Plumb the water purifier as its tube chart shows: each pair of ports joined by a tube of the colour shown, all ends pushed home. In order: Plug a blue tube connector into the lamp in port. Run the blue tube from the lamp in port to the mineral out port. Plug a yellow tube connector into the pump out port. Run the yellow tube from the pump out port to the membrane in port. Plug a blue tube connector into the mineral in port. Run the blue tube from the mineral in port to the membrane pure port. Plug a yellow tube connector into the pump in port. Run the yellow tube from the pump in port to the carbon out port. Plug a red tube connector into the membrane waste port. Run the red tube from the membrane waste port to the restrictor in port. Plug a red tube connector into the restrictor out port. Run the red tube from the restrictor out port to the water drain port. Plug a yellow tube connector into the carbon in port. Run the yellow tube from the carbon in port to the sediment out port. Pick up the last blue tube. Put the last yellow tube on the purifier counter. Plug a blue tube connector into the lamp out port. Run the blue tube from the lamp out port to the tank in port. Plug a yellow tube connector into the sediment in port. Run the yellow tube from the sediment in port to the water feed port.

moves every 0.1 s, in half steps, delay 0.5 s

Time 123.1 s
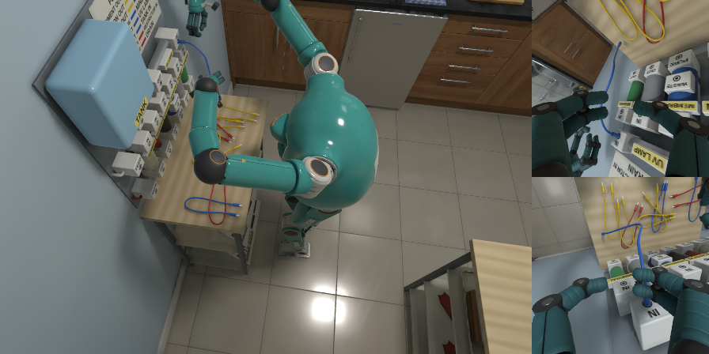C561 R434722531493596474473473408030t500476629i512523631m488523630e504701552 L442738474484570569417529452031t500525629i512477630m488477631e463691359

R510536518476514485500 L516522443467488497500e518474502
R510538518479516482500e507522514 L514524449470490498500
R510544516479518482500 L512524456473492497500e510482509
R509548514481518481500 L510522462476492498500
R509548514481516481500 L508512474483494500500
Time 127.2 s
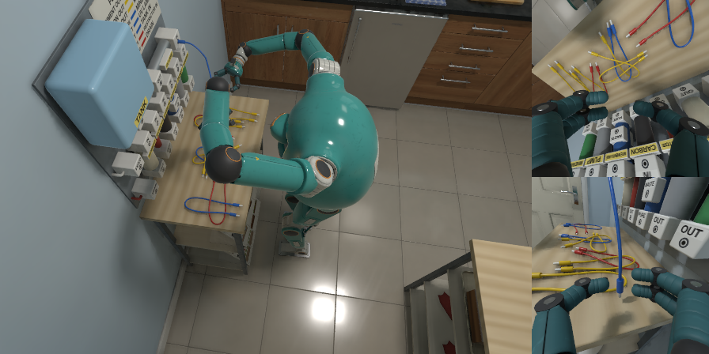C561 R445799530456523413410480540025t500478629i512521630m488521630e541763569 L450749440481597518431500428031t500525629i512477630m488477631e471681357

R495504487t500502501i500498501m500498501
R497502491t500501500i500499500m500499500
Rt500503499i500497499m500497499
Rt500501500i500499500m500499500
R500502500t500502499i500498499m500498499
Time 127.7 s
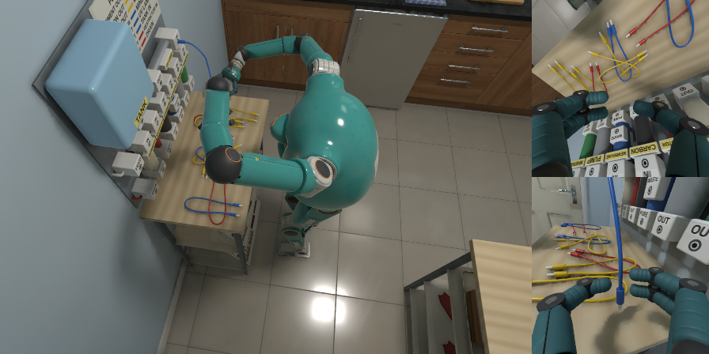C561 R442800525456523413411480540022t500480629i512518630m488519630e540768568 L450748440481597518431500428031t500525629i512477630m488477631e471681357

Rt500503501i500496501m500496501
Rt500504501
Ri500496501m500496501
Rt500504500i500495500m500495500
Ri500495500m500495500
Rt500504500i500495500m500495500
